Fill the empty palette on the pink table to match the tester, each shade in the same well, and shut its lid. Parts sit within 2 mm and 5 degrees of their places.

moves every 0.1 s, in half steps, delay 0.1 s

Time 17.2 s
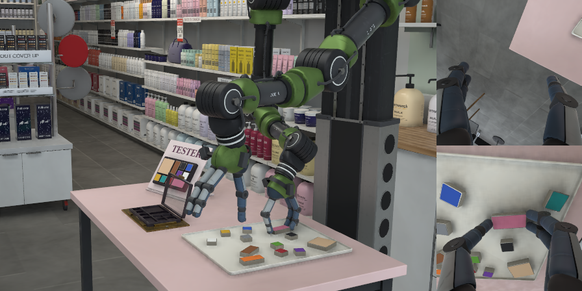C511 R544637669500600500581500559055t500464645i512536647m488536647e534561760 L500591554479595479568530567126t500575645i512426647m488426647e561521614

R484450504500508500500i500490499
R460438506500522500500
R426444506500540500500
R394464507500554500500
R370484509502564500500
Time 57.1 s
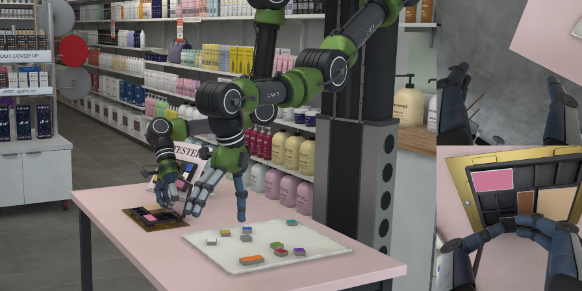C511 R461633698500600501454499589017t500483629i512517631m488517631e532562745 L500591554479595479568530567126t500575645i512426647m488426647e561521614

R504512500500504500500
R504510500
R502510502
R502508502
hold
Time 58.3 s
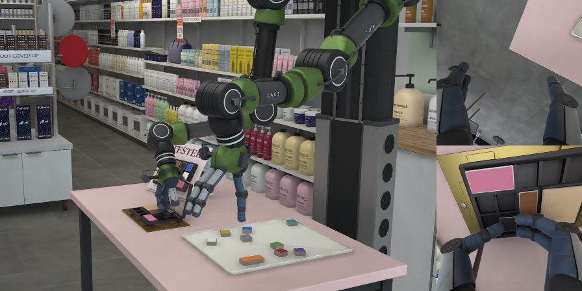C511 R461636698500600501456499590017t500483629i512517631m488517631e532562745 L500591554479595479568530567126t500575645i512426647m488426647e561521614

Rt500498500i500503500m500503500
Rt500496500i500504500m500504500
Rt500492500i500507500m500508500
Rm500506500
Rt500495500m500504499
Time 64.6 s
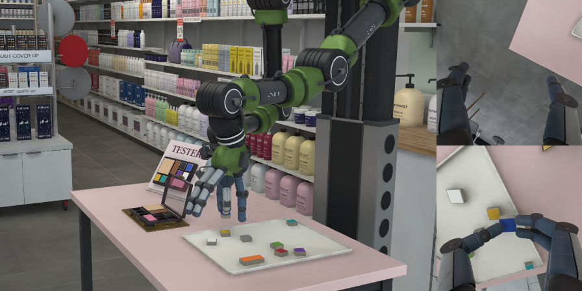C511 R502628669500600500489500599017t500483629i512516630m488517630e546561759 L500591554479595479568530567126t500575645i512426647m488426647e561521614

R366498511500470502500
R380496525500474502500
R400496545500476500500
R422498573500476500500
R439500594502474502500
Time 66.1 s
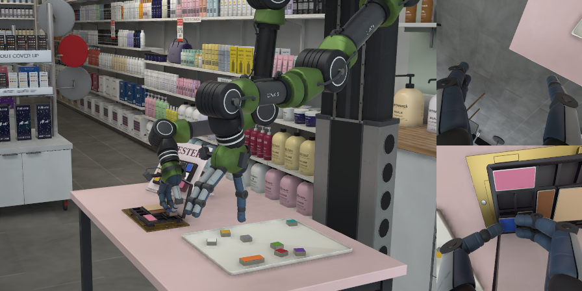C511 R464633691500600500454500589017t500483629i512517630m488517630e533562745 L500591554479595479568530567126t500575645i512426647m488426647e561521614

hold
R502504500
R502508500
R502512500
R502512500
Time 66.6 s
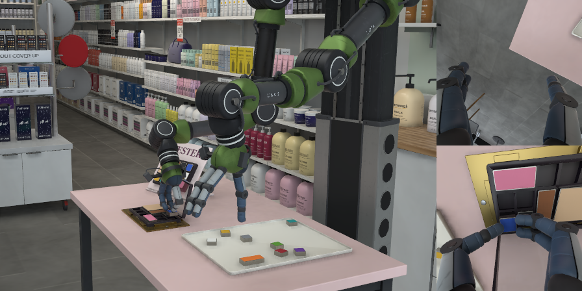C511 R464634691500600501454500589017t500483629i512517631m488517631e532562745 L500591554479595479568530567126t500575645i512426647m488426647e561521614

R500510500
R500508500
hold
R502504502
hold
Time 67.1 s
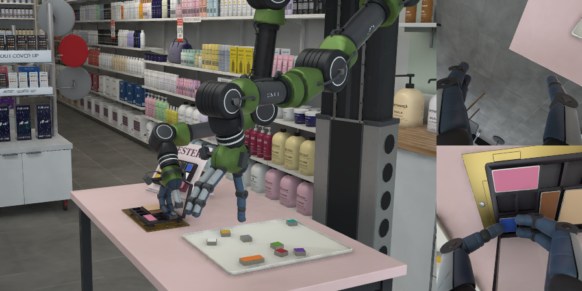C511 R464636691500600500454500589017t500483629i512517631m488517631e532562744 L500591554479595479568530567126t500575645i512426647m488426647e561521614

hold
hold
R502496500498504500500
R502494500498506500500
R504494500500506500500
R504498500
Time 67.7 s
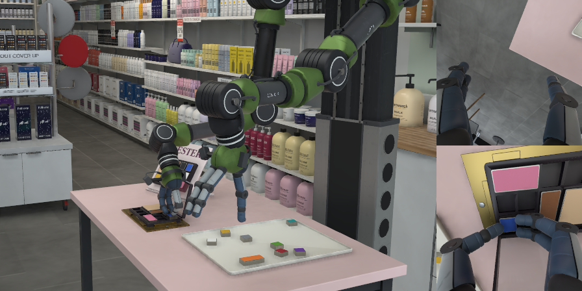C511 R464636690500600500455500590017t500483629i512517631m488517631e532562744 L500591554479595479568530567126t500575645i512426647m488426647e561521614

Rt500506497i500494497m500496498
R502502500
hold
R502502500
hold
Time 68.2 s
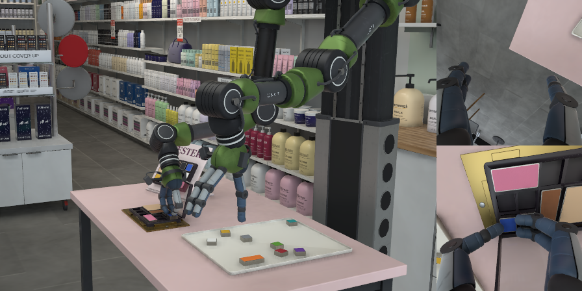C511 R464636690500600500457500590017t500483629i512517631m488517631e532562744 L500591554479595479568530567126t500575645i512426647m488426647e561521614

hold
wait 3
R502500500
hold
hold
Rt500503499i500497499m500498500
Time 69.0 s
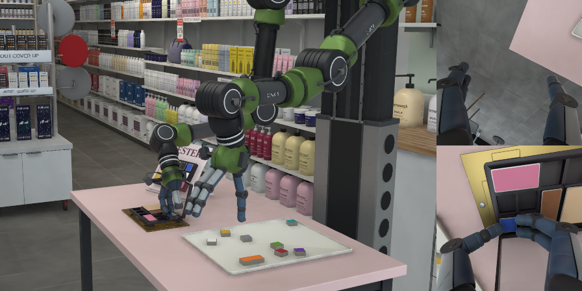C511 R464636690500600500457500590017t500483629i512517631m488517631e532562744 L500591554479595479568530567126t500575645i512426647m488426647e561521614

Rt500499500i500499500m500499500
Rt500498500i500502500m500502500
Rt500497500i500503500m500503500
Rt500496500i500505500m500505500
Rt500493501i500507500m500506500
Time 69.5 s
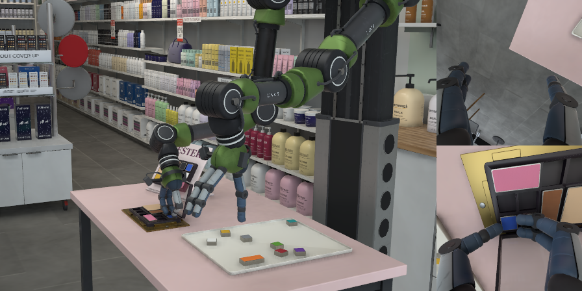C511 R464636690500600500457500590021t500481629i512519631m488519631e532562744 L500591554479595479568530567126t500575645i512426647m488426647e561521614

hold
Ri500503499
Rt500498500
hold
R504490500
R504474498
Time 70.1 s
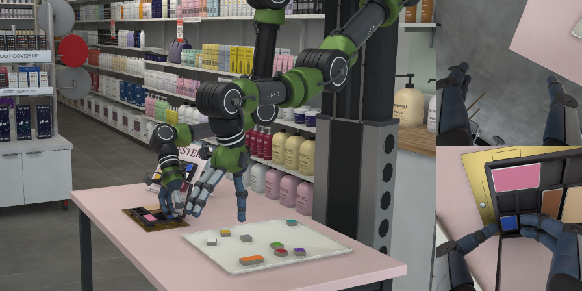C511 R464636690500600500457500590033t500474630i512525630m488525631e532562744 L500591554479595479568530567126t500575645i512426647m488426647e561521614

R512458482500504500500
R520450460500510500500
R534458430500518500500
R545472406498524500500
R557486390498528500500
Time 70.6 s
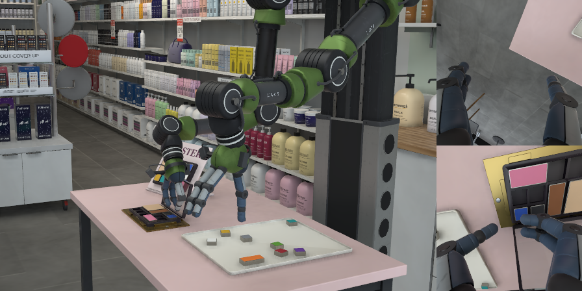C511 R468629683500600501463499593033t500474630i512525630m488525631e534562745 L500591554479595479568530567126t500575645i512426647m488426647e561521614

R567496388498528500500
R575500390498530500500
R583500395498530500500
R585500397498530500500
R583502403498528500500
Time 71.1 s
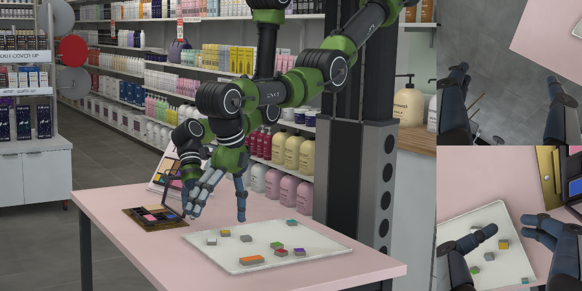C511 R482628660500600501483499599033t500474630i512525630m488525631e535562743 L500591554479595479568530567126t500575645i512426647m488426647e561521614

R571510414498524500500
R556522430498520500500
R538528450498514500500
R522532472
R510524490498504500500
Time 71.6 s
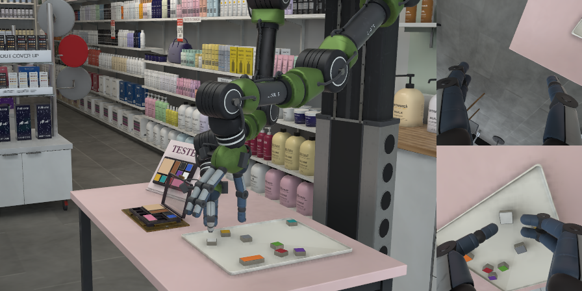C511 R495632644500600501498499600033t500474630i512525630m488525631e533561738 L500591553479595479568530567126t500575645i512426647m488426647e561521614

R504514498
hold
hold
hold
R500506502
R500514502
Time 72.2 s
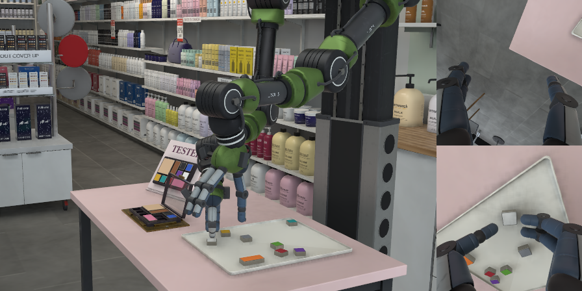C511 R496634643500600500500500600033t500474630i512525630m488525631e533561737 L500591554479595479568530567126t500575645i512426647m488426647e561521614

R500520502
R500520502
R500516502
R500510502
R500508502
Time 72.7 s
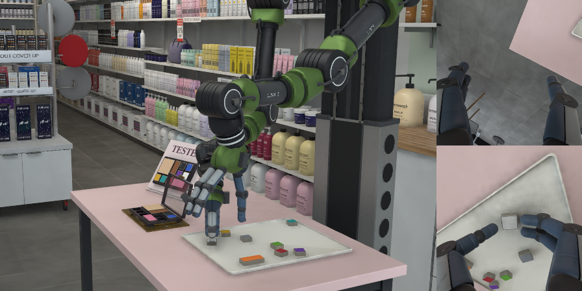C511 R496638643500600500499500600033t500474630i512525630m488525631e533561736 L500591554479595479568530567126t500575645i512426647m488426647e561521614

R502504502
R502502502
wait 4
R500498502
hold
hold
Rt500508500i500492500m500491500
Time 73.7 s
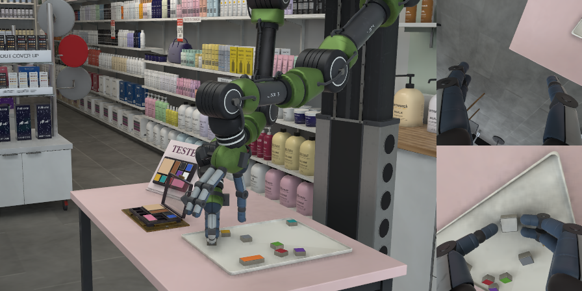C511 R496639643500600500499500600033t500474630i512525630m488525631e533561736 L500591554479595479568530567126t500575645i512426647m488426647e561521614

Rt500512500i500488500m500488500
Rt500509500i500491500m500492500
Rt500501498i500499499m500499498
R502502504t500500498i500500498m500499498
Rt500501498
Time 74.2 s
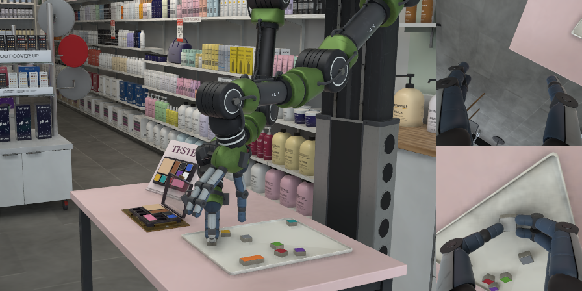C511 R496639643500600500499500600017t500483629i512517630m488517630e533561736 L500591554479595479568530567126t500575645i512426647m488426647e561521614

Rt500505499i500496499m500496499
R502496502t500505499m500495499
R502484504
R500468506t500505498m500495498
R490450516500496500500
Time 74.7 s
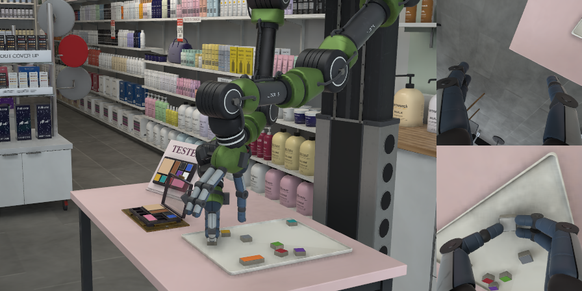C511 R496638643500600500499500600017t500483629i512517630m488516631e533561736 L500591554479595479568530567126t500575645i512426647m488426647e561521614

R476440532500490500500
R454444556500484500500
R433462578500476500500
R419480595502472500500
R411492601500468500500
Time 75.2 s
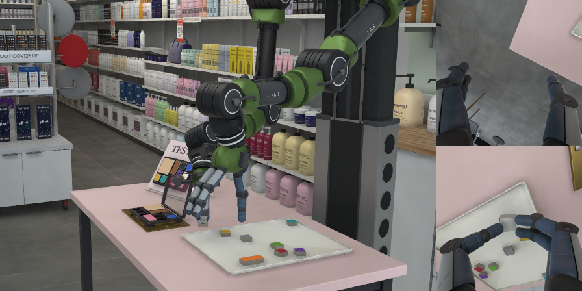C511 R487628653500600500490500599017t500483629i512517630m488516631e534562741 L500591554479595479568530567126t500575645i512426647m488426647e561521614

R411498605500468500500
R411500605500468500500
R415500605502468500500
R417500601502470502500
R425506592502472502500
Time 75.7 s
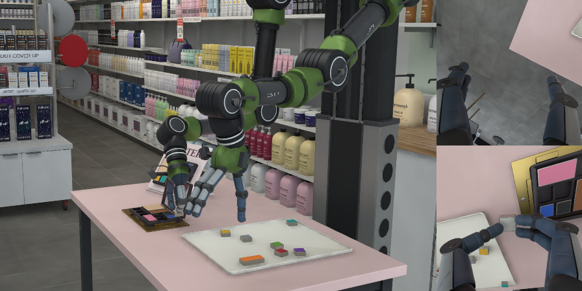C511 R469628674500600499467501594017t500483629i512517630m488516631e533562743 L500591554479595479568530567126t500575645i512426647m488426647e561521614

R435516576502476500500
R454526554502482500500
R474530532
R490524516
R498514506
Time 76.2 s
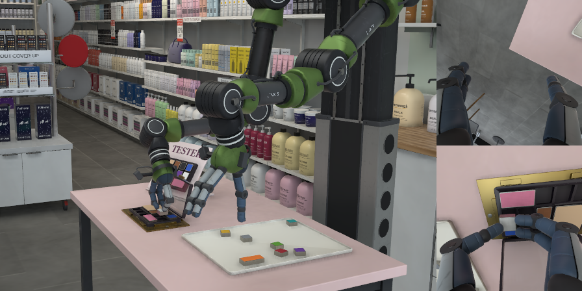C511 R458632687500600499454501589017t500483629i512517630m488516631e526561741 L500591554479595479568530567126t500575645i512426647m488426647e561521614

hold
hold
hold
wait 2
R502504500
R502508500
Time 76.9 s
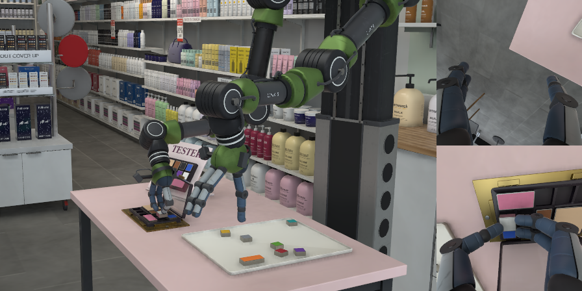C511 R457633687500600500454500589017t500483629i512517630m488516631e526561741 L500591554479595479568530567126t500575645i512426647m488426647e561521614

R502512500
R502512500
R502510500
R502508502500498500500
R504506502
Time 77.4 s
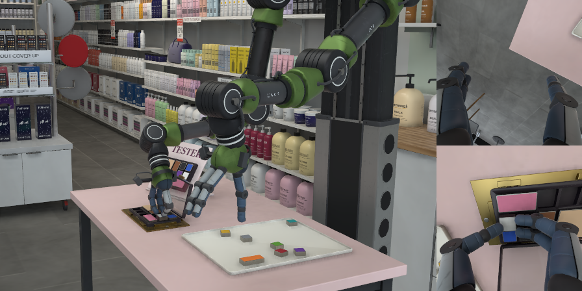C511 R457636687500600500454500589017t500483629i512517630m488516631e525561741 L500591554479595479568530567126t500575645i512426647m488426647e561521614

R504504502
hold
hold
R502500502t500504498i500497499m500497499
Rt500502499i500499499m500499499
Rt500499500i500501500m500501500
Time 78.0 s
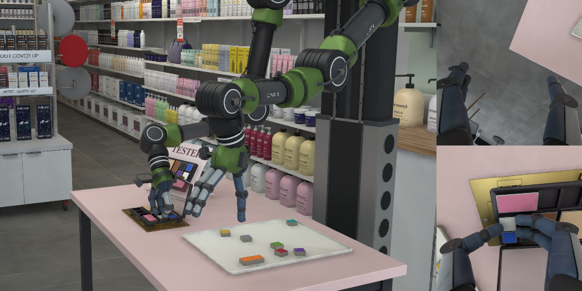C511 R457637687500600500453500588017t500483629i512517630m488517631e525561741 L500591554479595479568530567126t500575645i512426647m488426647e561521614

Rt500497500i500502500m500502500
Rt500496500i500504500m500504500
Rt500492500i500507500m500508500
hold
Ri500504500
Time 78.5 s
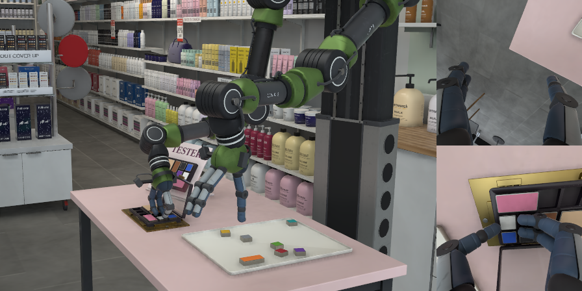C511 R457637687500600500453500588028t500477629i512522630m488522631e525561741 L500591554479595479568530567126t500575645i512426647m488426647e561521614

Ri500502500
hold
R502496500
R504480498
R508464494500502500500
R522452476500506500500
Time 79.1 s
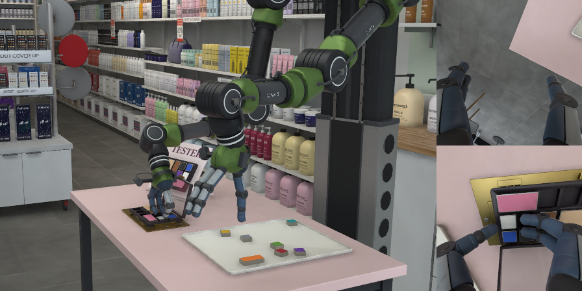C511 R458635687500600500453500588034t500474629i512525631m488525631e525561741 L500591554479595479568530567126t500575645i512426647m488426647e561521614

R540452456500512500500
R560464430500516500500
R577480417500520500500
R593492415500522500500
R603496425498524500500
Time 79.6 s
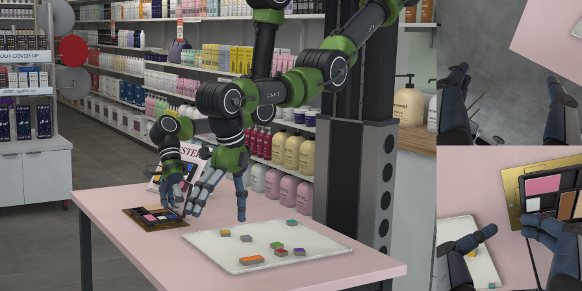C511 R468628675500600501462499593034t500474629i512525631m488525631e530561742 L500591554479595479568530567126t500575645i512426647m488426647e561521614

R616498441498524500500
R624498457498524500500
R626500467498522500500
R618504473498520500500
R598516477498518500500
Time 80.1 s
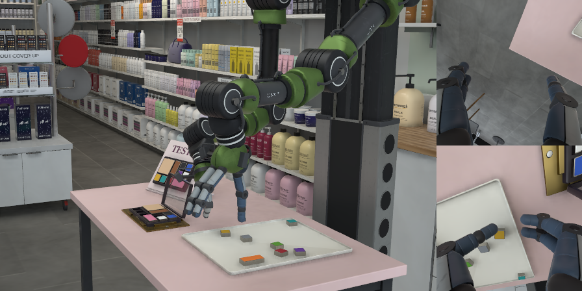C511 R492628664500600501479499598034t500474629i512525631m488525631e539562749 L500591554479595479568530567126t500575645i512426647m488426647e561521614

R576526483498514500500
R548534490498510500500
R526532496
R510520498
hold
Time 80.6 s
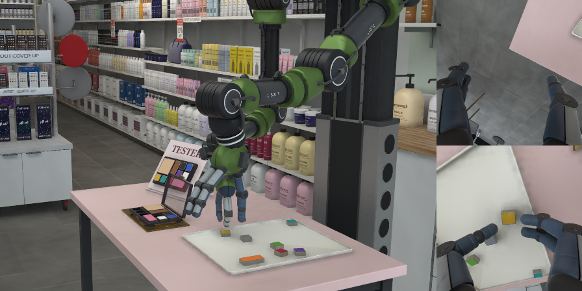C511 R505633661499600500487500599034t500474629i512525631m488525631e542562754 L500591554479595479568530567126t500575645i512426647m488426647e561521614

hold
hold
R500508502
R500516502
R500520502
R502520500
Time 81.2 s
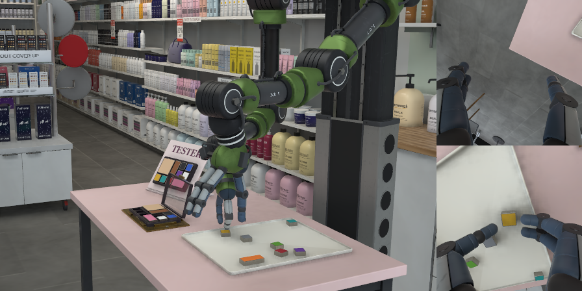C511 R505635661500600500487500599034t500474629i512525631m488525631e542562754 L500591554479595479568530567126t500575645i512426647m488426647e561521614

R502516500
R502512500
R500508502
R500504502
hold
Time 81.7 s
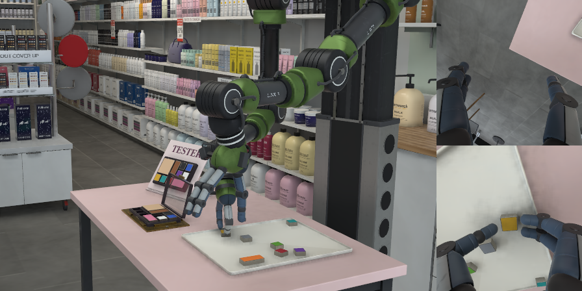C511 R505639660500600500487500599034t500474629i512525631m488525631e541562753 L500591554479595479568530567126t500575645i512426647m488426647e561521614

hold
hold
Rt500508501i500492500m500491500
Rt500511501i500488500m500488500
Rt500511500i500489500m500489500
Rt500502499i500498499m500498499
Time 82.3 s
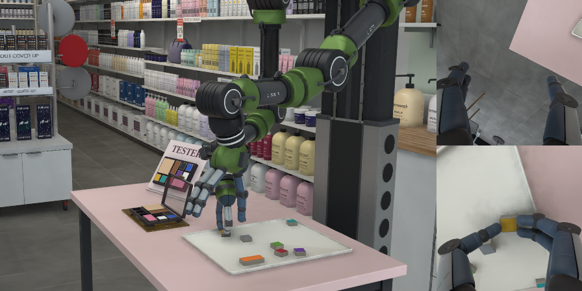C511 R505639660500600500487500599019t500481630i512517631m488517631e541562753 L500591554479595479568530567126t500575645i512426647m488426647e561521614

R502502502t500501498i500499498m500499498
Rt500501498
R502500502t500505498i500496499m500496499
R502496502i500495499m500495499
R500484502t500506498
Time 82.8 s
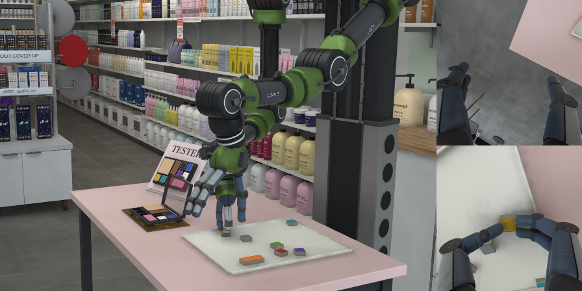C511 R505639660500600500487500599017t500483628i512517631m488517631e541562753 L500591554479595479568530567126t500575645i512426647m488426647e561521614

R498468502
R486452506500498500500i500495498m500495498
R468442512500496498500
R438446518500492498500
R408462525500490500500
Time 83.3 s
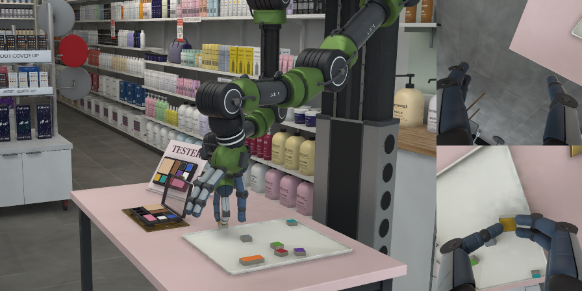C511 R502631661500600500486500599017t500483629i512516631m488516631e542562754 L500591554479595479568530567126t500575645i512426647m488426647e561521614

R386480531500486500500
R376494537502486500500
R376496543500486500500
R384498557502486502500
R394498573500486502500
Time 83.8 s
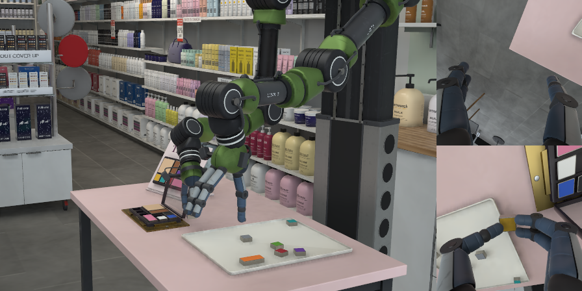C511 R478628668501600500476501597017t500483629i512516631m488516631e537562746 L500591553479595479568530567126t500575645i512426647m488426647e561521614

R405498587502484502500
R411498595500484500500
R415498599502484500500
R415498601502486500500
R415498601502486502500
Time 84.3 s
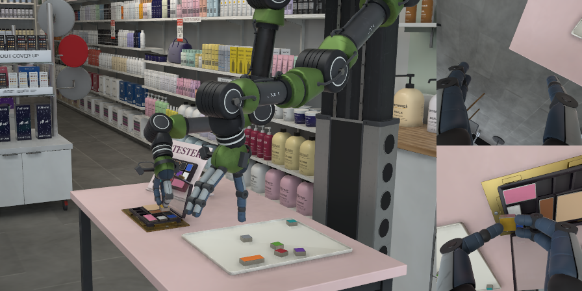C511 R458628687500600499465501594017t500483629i512516631m488516631e529561743 L500591554479595479568530567126t500575645i512426647m488426647e561521614

R415498601502486502500
R417500597502486500500
R427508590502488500500
R442516574502490500500
R460524554500492500500
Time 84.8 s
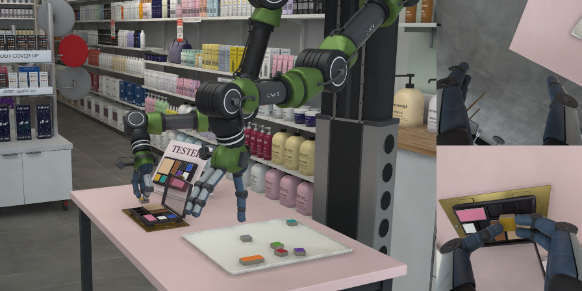C511 R440628707500600500457500590017t500483629i512516631m488516631e517559742 L500591554479595479568530567126t500575645i512426647m488426647e561521614

R478526530
R490522514
R500512504502500502500
R502504502
hold
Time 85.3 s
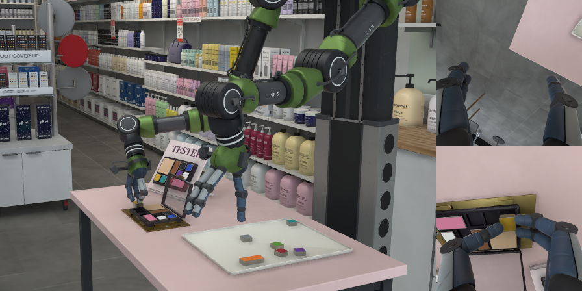C511 R436633712500600500454500589017t500483629i512516631m488516631e511558743 L500591554479595479568530567126t500575645i512426647m488426647e561521615

hold
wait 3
R502498498
hold
hold
hold
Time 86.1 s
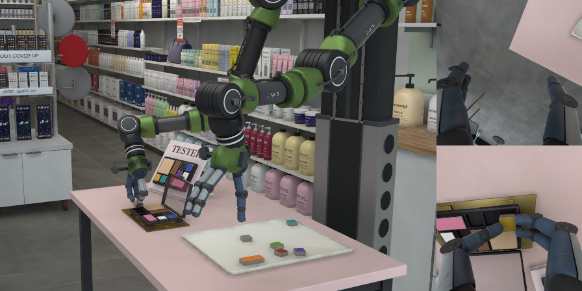C511 R436633712500600500454500589017t500483629i512516631m488516631e511558743 L500591554479595479568530567126t500575645i512426647m488426647e561521614

R502502500
R500508500
R500512500
R500512500
R502510500
R502508500
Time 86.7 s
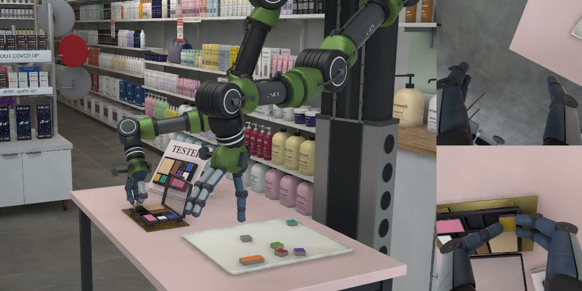C511 R436635712500600500454500589017t500483629i512516631m488516631e510558742 L500591554479595479568530567126t500575645i512426647m488426647e561521614

hold
R502504502
hold
hold
hold
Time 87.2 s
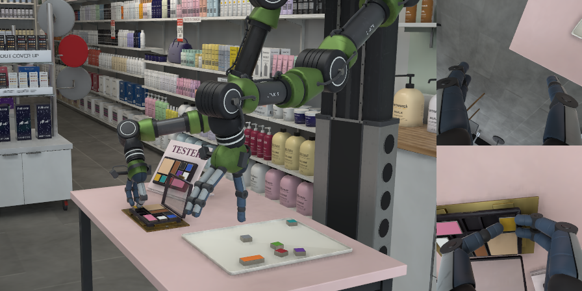C511 R436637712500600500454500589017t500483629i512516631m488516631e510557742 L500591554479595479568530567126t500575645i512426647m488426647e561521615

hold
Rt500503499i500497499m500497499
Rt500501500i500499500m500499500
Rt500498500i500502500m500502500
Rt500497500i500503500m500503500
Rt500495500i500506500m500506500
Rt500493500i500508500m500508500
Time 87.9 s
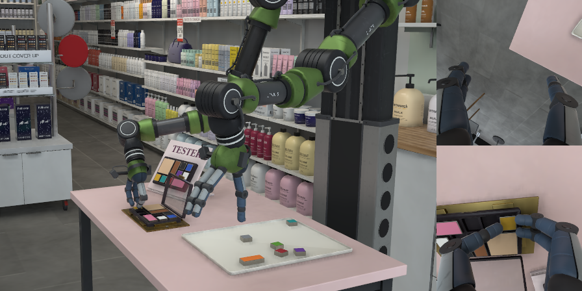C511 R435637712500600500454500589019t500481629i512518631m488518631e510557742 L500591554479595479568530567126t500575645i512426647m488426647e561521614

hold
hold
Rm500501499
hold
R504488498
R506468496
